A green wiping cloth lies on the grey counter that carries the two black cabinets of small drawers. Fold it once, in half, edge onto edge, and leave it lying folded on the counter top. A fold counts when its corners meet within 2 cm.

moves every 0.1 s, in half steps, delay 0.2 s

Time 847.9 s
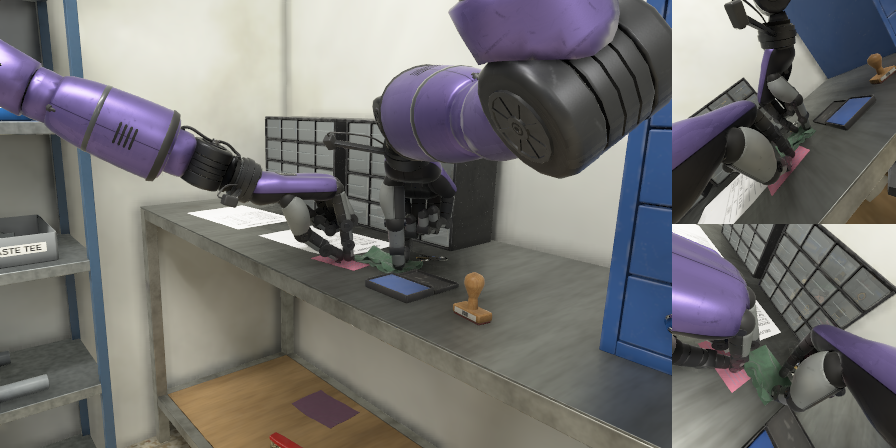C513 R537580514500600501536499593008t527560717i527611719m511576628r483571614l463568603e549499357 L504580518544588516416547472000t524425713i540412719m504424626r483430612l463431600e342477456

L481492493500506500500t501507502i493494502m500500494r500499495l501499496
L481494493500506500500t501513504i493489503m500500494r500499495l500499496
L480496495500506502500t503512504i497492503m500500495r499499495l500499496
L483498494498506502500t504512504m500498497r499498497
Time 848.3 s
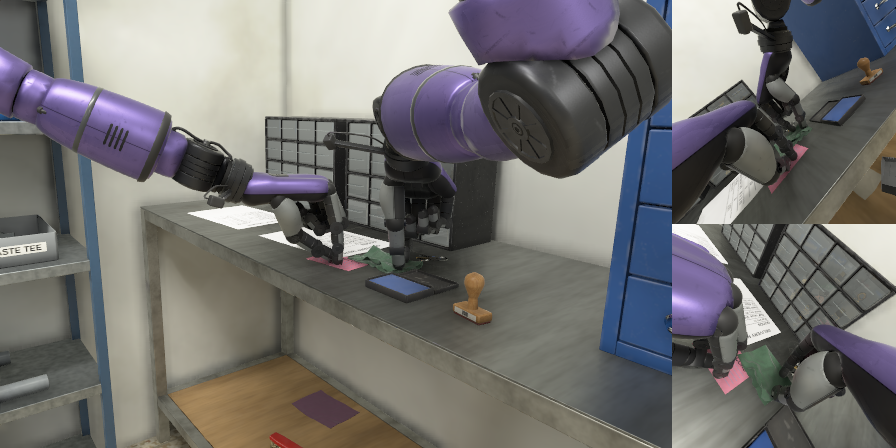C513 R537580514500600501537499593008t527560717i527611719m511576628r483571614l463568603e549499357 L500580516545588514415547476000t520424711i539416718m504424618r483429606l463429595e337478457

L485500494498506502500t503503501i501507498m500499501r499498500l500500501
L486500496t502494498i502516493m500499501r500498500l500500501
L490498499500502500500t503491497i503518492m500499498r500498498l500499499
Lt502492497m500499496r500498496l500499497
